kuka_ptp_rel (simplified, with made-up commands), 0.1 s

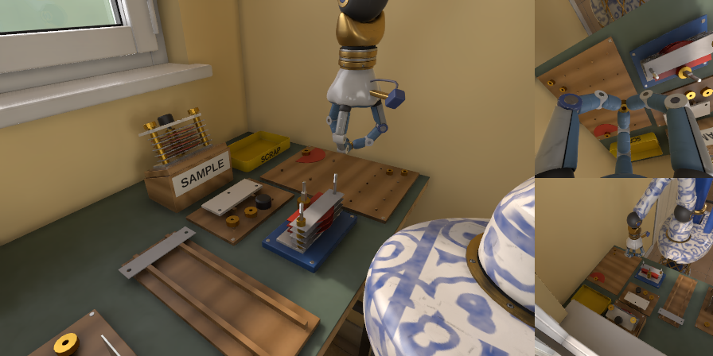R joints 15 11 -13 129 3 40 -65, 362 -155 125, 0 -1 -100, 82 57 0, 10, tips 0 -13 131, 11 6 131, -11 6 132. Torso joints 504. Base. Camera 149 348 365, 56 -67 -49, -78 -62 -5

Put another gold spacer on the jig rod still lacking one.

PTP_REL {A1 -1.88, A2 -0.56, A3 0.71, A4 1.44, A5 -0.35, A6 -0.96, A7 4.04}
GRIP(0.0)
